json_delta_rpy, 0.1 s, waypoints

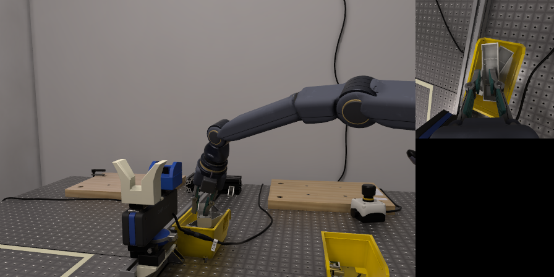R 759 -287 895, 32 -37 -87, -94 -25 -24, 17. Camera 515 593 1182, 24 -96 -12, -97 -25 -1

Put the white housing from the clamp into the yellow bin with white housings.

{"arm": {"position": {"x": -1.3, "y": 0.4, "z": 7.0}, "rotation": {"roll": 0.0, "pitch": 0.0, "yaw": 0.5}}}
